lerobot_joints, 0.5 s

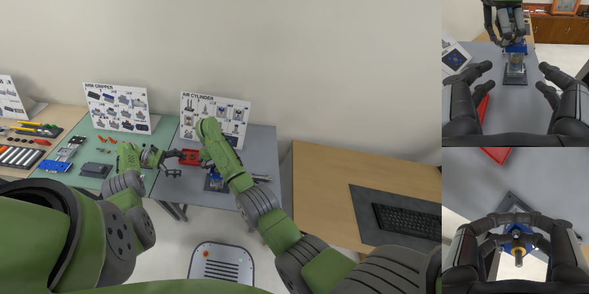R joints -37 16 45 39 136 126 -136, 496 117 151, 0 0 -100, 63 -78 0, 0, tips 18 -7 130, 18 5 130, -18 12 130, -18 -11 131. L joints 39 18 37 14 134 -165 41, 461 259 160, 0 -97 -26, -100 0 0, 72, tips 18 44 147, 18 -44 147, -18 -43 147, -18 44 146. Torso joints 826. Base. Camera 106 13 843, 58 8 -81, 14 -99 0
{"right_j1.pos": -37.1, "right_j2.pos": 16.1, "right_j3.pos": 45.4, "right_j4.pos": 39.4, "right_j5.pos": 135.7, "right_j6.pos": 125.6, "right_j7.pos": -136.1, "right_grip.pos": 0, "right_thumb_x.pos": 18.4, "right_thumb_y.pos": -6.8, "right_thumb_z.pos": 129.7, "right_index_x.pos": 18.4, "right_index_y.pos": 4.7, "right_index_z.pos": 129.7, "right_middle_x.pos": -18.4, "right_middle_y.pos": 12.4, "right_middle_z.pos": 130.4, "right_ring_x.pos": -18.4, "right_ring_y.pos": -11.3, "right_ring_z.pos": 130.6, "left_j1.pos": 38.6, "left_j2.pos": 18.2, "left_j3.pos": 37.3, "left_j4.pos": 14.0, "left_j5.pos": 134.3, "left_j6.pos": -164.9, "left_j7.pos": 41.4, "left_grip.pos": 57, "left_thumb_x.pos": 18.4, "left_thumb_y.pos": 44.0, "left_thumb_z.pos": 146.6, "left_index_x.pos": 18.4, "left_index_y.pos": -44.2, "left_index_z.pos": 146.7, "left_middle_x.pos": -18.4, "left_middle_y.pos": -43.4, "left_middle_z.pos": 146.9, "left_ring_x.pos": -18.4, "left_ring_y.pos": 44.3, "left_ring_z.pos": 146.4, "t1.pos": 825.7, "forward.pos": 0.0, "left.pos": 0.0, "turn_left.pos": 0.0}

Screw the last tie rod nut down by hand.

{"right_j1.pos": -35.8, "right_j2.pos": 16.8, "right_j3.pos": 41.5, "right_j4.pos": 44.1, "right_j5.pos": 134.3, "right_j6.pos": 128.3, "right_j7.pos": -104.3, "right_grip.pos": 0, "right_thumb_x.pos": 18.4, "right_thumb_y.pos": 0.2, "right_thumb_z.pos": 125.7, "right_index_x.pos": 18.4, "right_index_y.pos": -6.5, "right_index_z.pos": 122.8, "right_middle_x.pos": -18.4, "right_middle_y.pos": -1.0, "right_middle_z.pos": 122.6, "right_ring_x.pos": -18.4, "right_ring_y.pos": 2.4, "right_ring_z.pos": 122.7, "left_j1.pos": 38.5, "left_j2.pos": 18.1, "left_j3.pos": 37.4, "left_j4.pos": 14.0, "left_j5.pos": 134.3, "left_j6.pos": -164.9, "left_j7.pos": 41.4, "left_grip.pos": 57, "left_thumb_x.pos": 18.4, "left_thumb_y.pos": 43.9, "left_thumb_z.pos": 146.6, "left_index_x.pos": 18.4, "left_index_y.pos": -44.3, "left_index_z.pos": 146.7, "left_middle_x.pos": -18.4, "left_middle_y.pos": -43.7, "left_middle_z.pos": 146.9, "left_ring_x.pos": -18.4, "left_ring_y.pos": 43.9, "left_ring_z.pos": 147.2, "t1.pos": 825.6, "forward.pos": 0.0, "left.pos": 0.0, "turn_left.pos": 0.0}
